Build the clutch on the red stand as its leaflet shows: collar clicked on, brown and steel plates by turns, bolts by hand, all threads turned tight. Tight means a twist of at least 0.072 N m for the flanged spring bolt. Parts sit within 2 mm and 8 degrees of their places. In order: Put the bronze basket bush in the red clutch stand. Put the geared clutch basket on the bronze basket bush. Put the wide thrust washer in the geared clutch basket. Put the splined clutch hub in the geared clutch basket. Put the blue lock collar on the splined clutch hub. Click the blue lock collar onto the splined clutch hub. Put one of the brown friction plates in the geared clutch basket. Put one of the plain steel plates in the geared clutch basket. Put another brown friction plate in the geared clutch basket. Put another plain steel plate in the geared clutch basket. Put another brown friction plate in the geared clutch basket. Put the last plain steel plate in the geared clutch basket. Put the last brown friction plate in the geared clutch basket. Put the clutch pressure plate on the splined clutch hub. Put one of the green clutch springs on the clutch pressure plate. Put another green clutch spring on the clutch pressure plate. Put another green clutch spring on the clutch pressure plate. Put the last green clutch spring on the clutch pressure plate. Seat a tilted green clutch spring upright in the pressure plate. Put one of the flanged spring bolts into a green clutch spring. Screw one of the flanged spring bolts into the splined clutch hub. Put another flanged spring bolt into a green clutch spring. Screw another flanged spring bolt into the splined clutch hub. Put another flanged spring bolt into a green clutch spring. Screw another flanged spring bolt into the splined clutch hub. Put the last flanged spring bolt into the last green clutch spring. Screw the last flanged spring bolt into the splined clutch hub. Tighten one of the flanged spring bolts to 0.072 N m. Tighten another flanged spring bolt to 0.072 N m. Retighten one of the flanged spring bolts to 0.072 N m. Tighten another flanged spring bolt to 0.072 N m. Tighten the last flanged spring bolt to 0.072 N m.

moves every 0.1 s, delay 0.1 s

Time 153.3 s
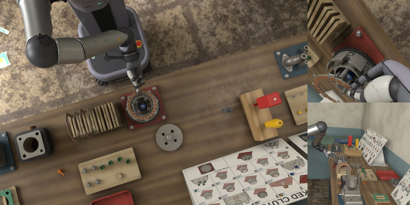C583 R484749289531493405503600493000t513535604i515546606m506538554r492536548e423682306

R500499501501500500500
R500500500506499497500
R500501499511499494500
R500503499513499493500
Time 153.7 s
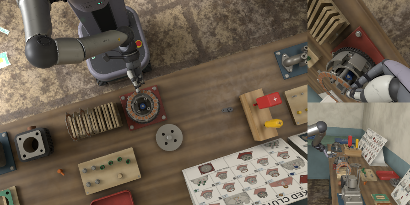C583 R484749290531495405503600495000t514534605i514546605m506538554r492536548e422682306

R500506499513499495500
R500510500510499497500
R500512500507500499500
R500511500505500501500
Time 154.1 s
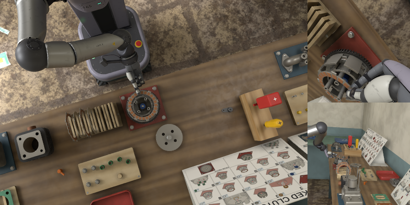C583 R484751289532507405510599510000t514534605i514546605m506538554r492536548e415683304

R500509500
R500508500503500501500e499507497
R500508501503500501500
R500508501504500501500
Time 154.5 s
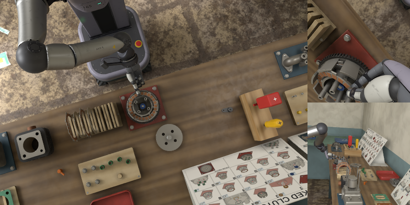C583 R484755289532512406509598515000t514534605i514546605m506538554r492536548e415685303

R500507501505500501500
R500505501509500503500
R501502500512500504500t501507498i501494498
R501500500510500503500t500502499i500498499
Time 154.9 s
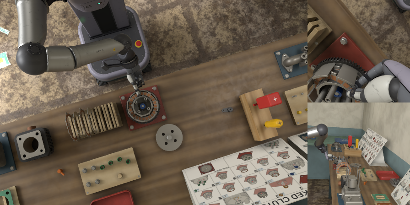C583 R484758289531518407507597522000t514535605i514546606m506538554r492536548e414686302

Rt500499500i500501500
Rt501497500i500502500
Rt501496500i500503500
Rt500496500i499503500
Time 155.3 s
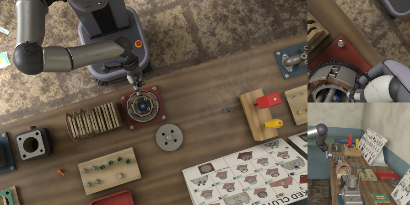C583 R484758289531527409504595530000t513533605i513547606m506538554r492536548e413686302

Rt500497500
hold
Ri500501500
hold
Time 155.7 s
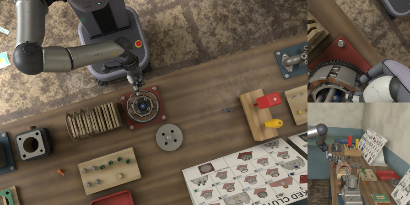C583 R484758289531527409504595530002t514529605i513550606m506538554r492536548e413686302

Ri500501500
hold
Ri500501499
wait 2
R499499506
R497499511
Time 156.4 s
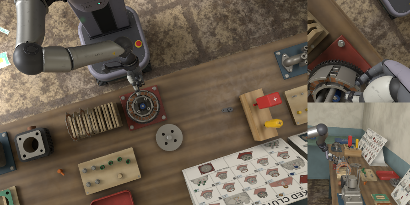C583 R484758289531527409504595530002t514529605i513551605m506538554r492536548e413686302

R496499515i499500501e501500500
R496499516e502501500
R496500516
R495498514501501500500t500496500i500501500m500500502r500499502
